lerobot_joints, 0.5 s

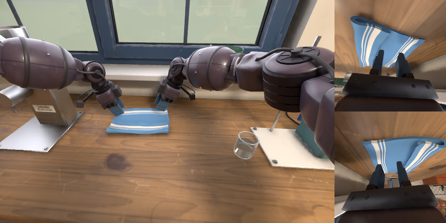R joints 113 25 -98 46 -45 62 -74, 802 76 943, -7 47 -88, -96 -26 -7, 32. L joints 112 68 -104 86 -63 49 -44, 759 241 942, 16 -31 -94, 96 27 7, 32. Torso joints 160. Head 4 34. Camera 261 7 1281, 82 6 -56, 7 -100 0
{"right_j1.pos": 112.7, "right_j2.pos": 24.6, "right_j3.pos": -97.6, "right_j4.pos": 46.0, "right_j5.pos": -44.5, "right_j6.pos": 61.7, "right_j7.pos": -73.7, "right_grip.pos": 35, "left_j1.pos": 111.7, "left_j2.pos": 67.6, "left_j3.pos": -104.2, "left_j4.pos": 86.2, "left_j5.pos": -62.9, "left_j6.pos": 49.4, "left_j7.pos": -43.9, "left_grip.pos": 34, "t1.pos": 160.3, "pan.pos": 4.3, "tilt.pos": 34.4}

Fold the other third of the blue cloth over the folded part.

{"right_j1.pos": 112.3, "right_j2.pos": 28.1, "right_j3.pos": -98.8, "right_j4.pos": 55.4, "right_j5.pos": -40.9, "right_j6.pos": 63.3, "right_j7.pos": -58.8, "right_grip.pos": 24, "left_j1.pos": 107.1, "left_j2.pos": 63.3, "left_j3.pos": -99.6, "left_j4.pos": 76.1, "left_j5.pos": -51.0, "left_j6.pos": 66.0, "left_j7.pos": -58.9, "left_grip.pos": 23, "t1.pos": 160.2, "pan.pos": 4.3, "tilt.pos": 34.4}
